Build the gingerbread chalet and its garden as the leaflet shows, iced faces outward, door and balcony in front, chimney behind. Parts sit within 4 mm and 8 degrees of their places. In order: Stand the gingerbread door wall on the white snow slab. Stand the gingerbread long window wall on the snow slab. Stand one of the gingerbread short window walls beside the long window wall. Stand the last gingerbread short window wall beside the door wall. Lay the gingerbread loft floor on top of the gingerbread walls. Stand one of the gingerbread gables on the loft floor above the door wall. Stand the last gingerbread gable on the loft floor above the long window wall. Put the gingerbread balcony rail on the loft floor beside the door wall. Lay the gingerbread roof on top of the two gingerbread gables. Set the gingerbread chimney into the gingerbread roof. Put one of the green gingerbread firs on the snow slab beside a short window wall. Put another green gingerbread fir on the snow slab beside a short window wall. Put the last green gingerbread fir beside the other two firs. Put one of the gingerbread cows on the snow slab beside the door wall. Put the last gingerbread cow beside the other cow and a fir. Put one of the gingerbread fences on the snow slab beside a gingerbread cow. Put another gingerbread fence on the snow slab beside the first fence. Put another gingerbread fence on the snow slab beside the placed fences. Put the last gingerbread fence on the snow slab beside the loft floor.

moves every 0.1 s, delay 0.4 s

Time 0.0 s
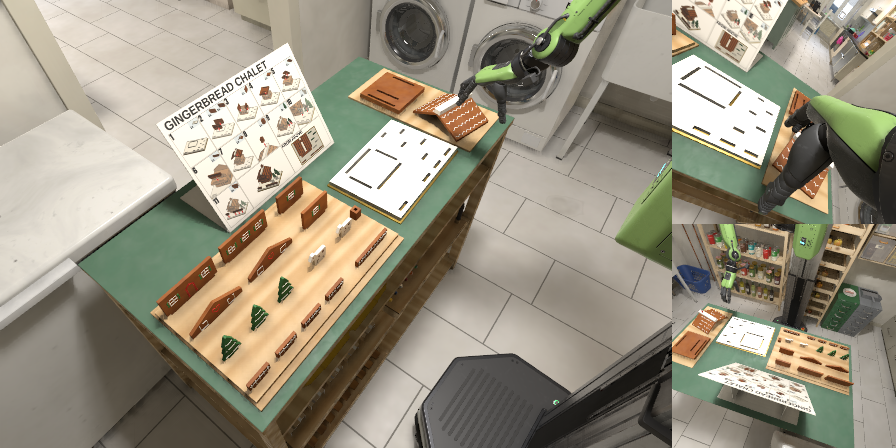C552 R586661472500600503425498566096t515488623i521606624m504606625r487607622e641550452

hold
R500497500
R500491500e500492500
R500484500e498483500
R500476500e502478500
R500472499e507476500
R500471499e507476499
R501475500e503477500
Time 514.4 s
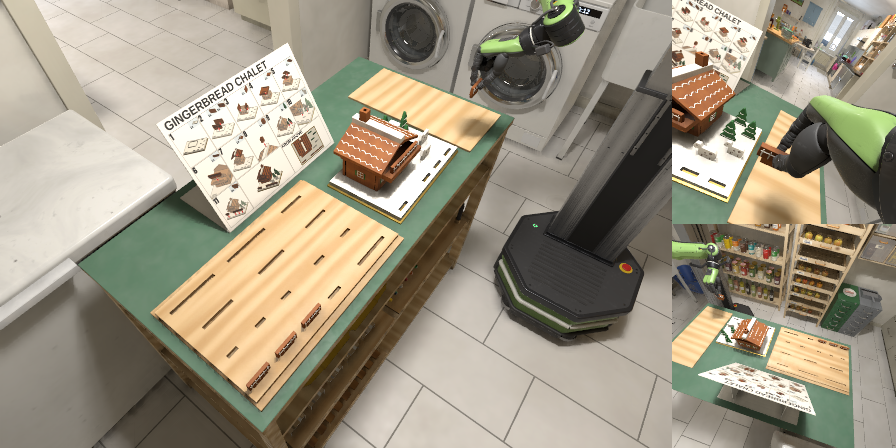C552 R587655492476597500423481561000t516537624i517555626m506545563r490543556e644611550

R493500486503500495500
R490498485501500496500
R487495485500500498500
R485493487499500500500
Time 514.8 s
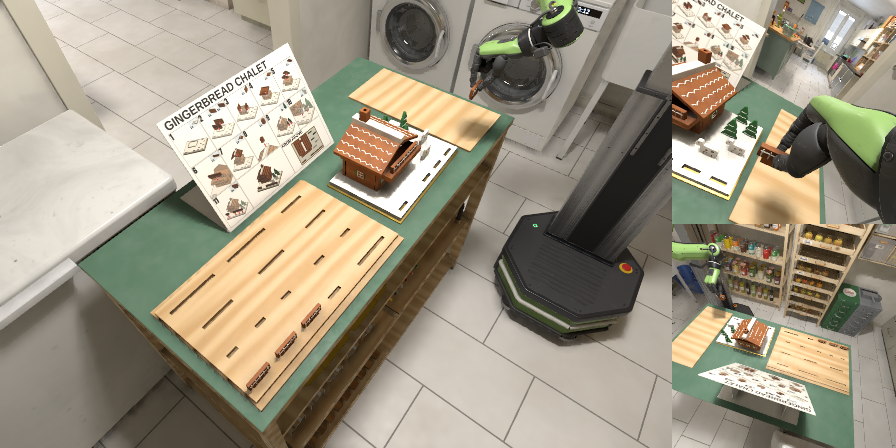C552 R587655490480598502422483560000t516537624i517555626m506545563r490543556e644614546

R485493489497500501500
R487493490497500503500
R489493491497499503500
R492494494497500503500
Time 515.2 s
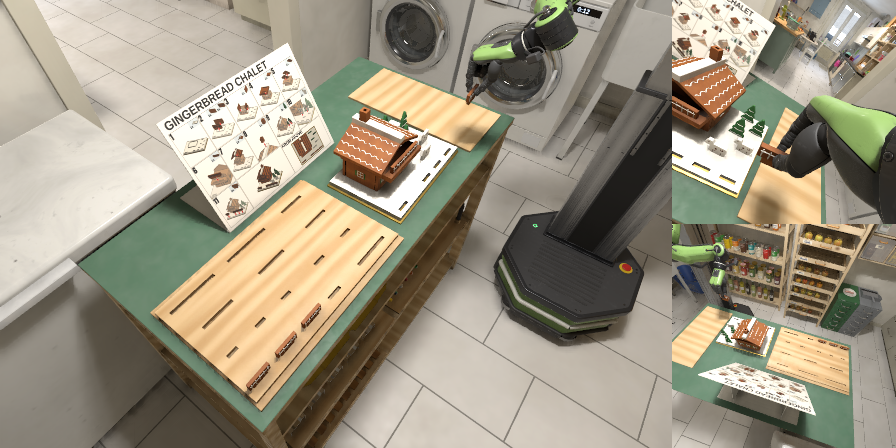C552 R583655484486599504421486560000t516537624i517555626m506545563r490543556e642619537

R494495496
R496497498499500501500
R499499499
hold
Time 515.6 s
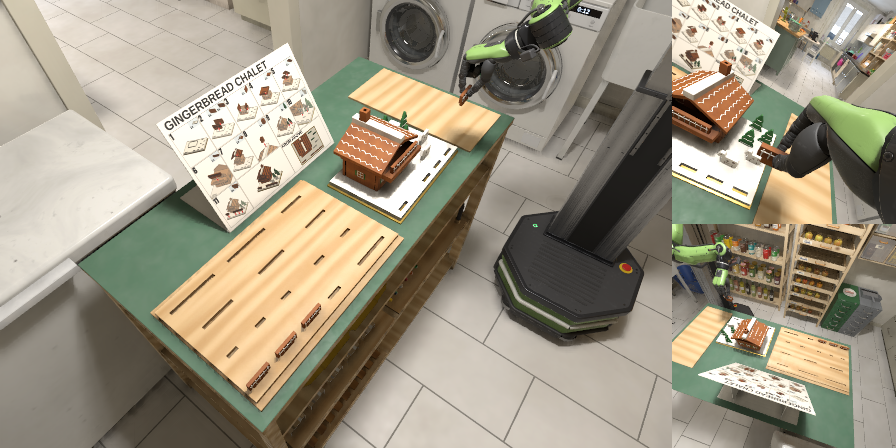C552 R577652479483599500421487560000t516537624i517555626m506545563r490543556e640619533

hold
hold
hold
hold
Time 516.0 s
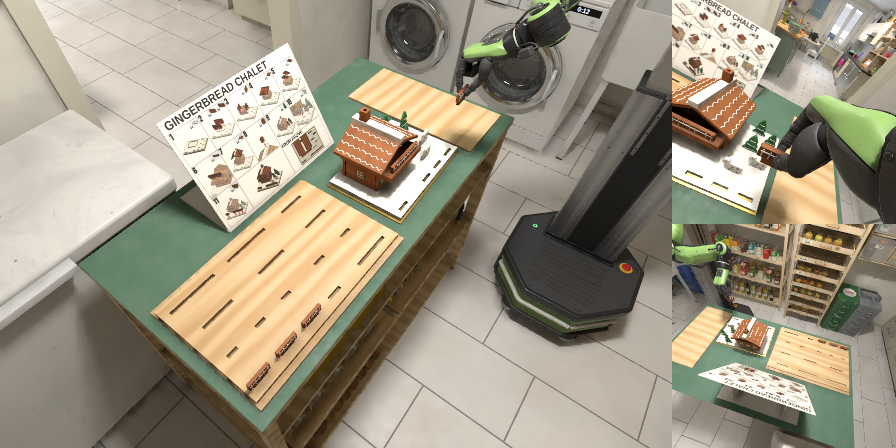C552 R575650478482598498421487560000t516537624i517555626m506545563r490543556e639619532

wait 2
R501501500
R501506500e500506500
R500512500e500513500
R500518500e500519500
R500523500e501521500
R500528500e502523500
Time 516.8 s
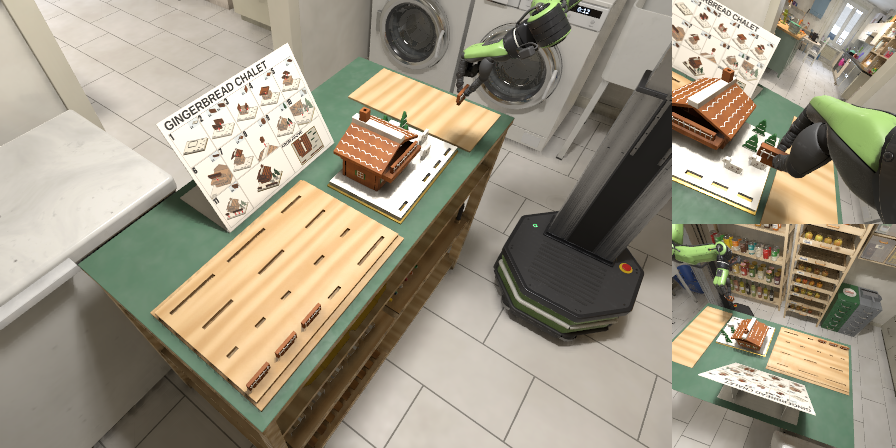C552 R575651478482598498421487560000t516537624i517555626m506545563r490543556e639619533

R500525499e501523499
R501523499e500523499
R500523499e500523500
R500523500e500522500
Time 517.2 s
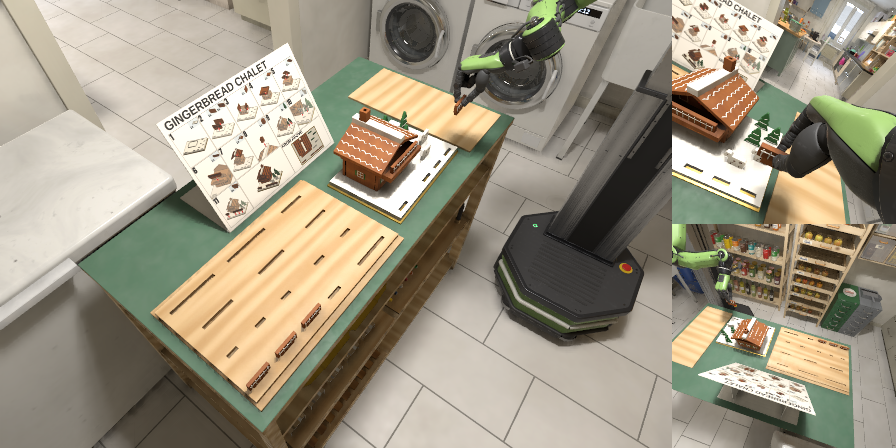C552 R575660479482598498421487560000t516537624i517555626m506545563r490543556e639626533

R500523499e500522500
R501522499e500522499
R501522499e500522499
R500522500e500522500
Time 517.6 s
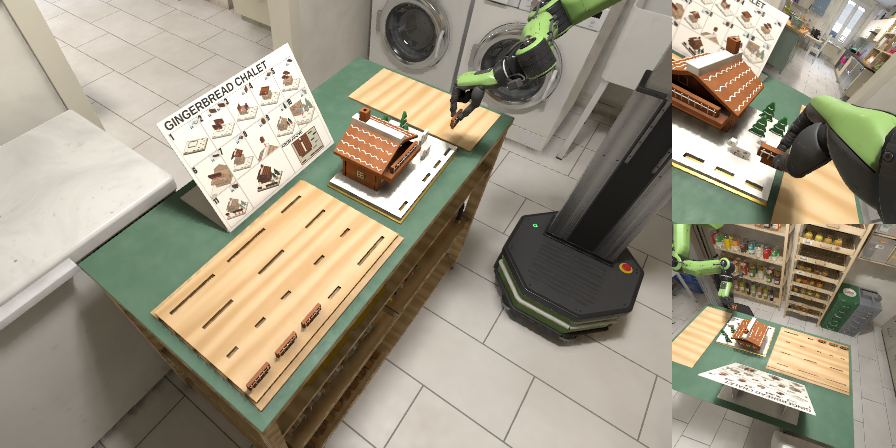C552 R575670479482598497421487560000t516537624i517555626m506545563r490543556e640636533

R500523500e500522500
R500523500e500523499
R500520499e499522499
R500515499e498520499
